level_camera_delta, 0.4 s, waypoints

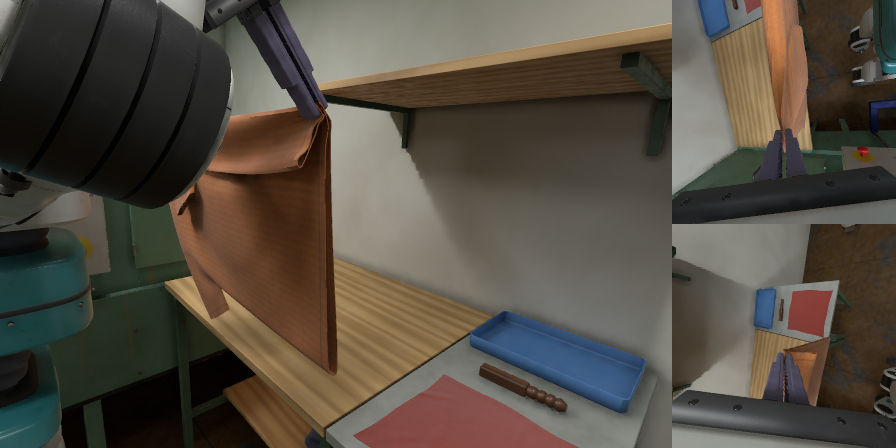R -31 -49 447, 47 78 40, -59 62 -51, 4. L -433 -53 923, 28 93 25, -70 37 -61, 7. Base. Camera 1257, 1 21 98, 100 -3 0

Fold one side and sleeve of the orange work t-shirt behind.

R501500503500500500499 L500500502500500500501 B502500502
